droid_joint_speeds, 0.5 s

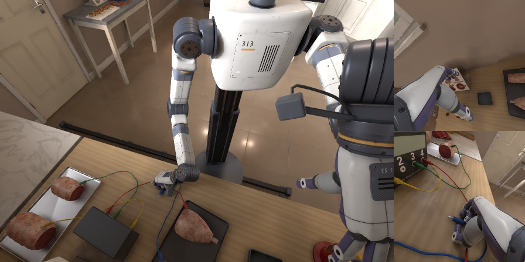R joints -7 10 -6 93 -28 -98 135, 365 -377 -4, 24 -16 -96, -56 -83 0, 12, tips 17 28 106, 17 66 107, 6 44 74, -10 40 66, -21 40 59. L joints 79 -8 -38 75 21 -113 43, 622 -50 541, 0 0 -100, -100 0 0, 96, tips 15 12 123, 21 -106 124, 4 -106 125, -13 -107 122, -28 -104 102. Torso joints 920. Base. Camera 669 -250 848, -61 6 -79, 8 100 1

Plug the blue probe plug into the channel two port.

[0.00, 0.00, 0.00, 0.00, 0.00, 0.00, 0.00, 0.96, 0.001, 0.009, 0.000, 0.003, -0.016, -0.001, 0.000, 0.000, 0.000, 0.000, 0.000, 0.000, 0.000, 0.000, 0.000, 0.00, 0.00, 0.00, 0.00, 0.00, 0.00, 0.00, 0.00, 0.000, 0.000, 0.000, 0.000, 0.000, 0.000, 0.000, 0.000, 0.000, 0.000, 0.000, 0.000, 0.000, 0.000, 0.000, 0.000, 0.000, 0.000, 0.000]
